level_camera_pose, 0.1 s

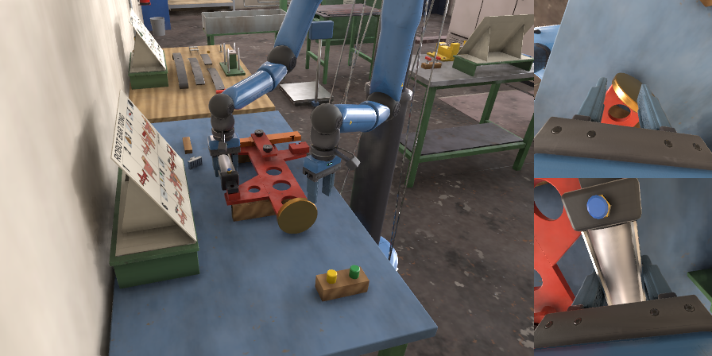R -132 673 1105, 1 100 -1, -97 1 -25, 50. L 147 618 893, 0 100 0, -78 0 -63, 46. Base. Camera 765, 0 54 84, 100 0 0
R467668526501600499403501475050 L537654473500600500422500437046 B500500500

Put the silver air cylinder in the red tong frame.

R467668526500600499403500475070
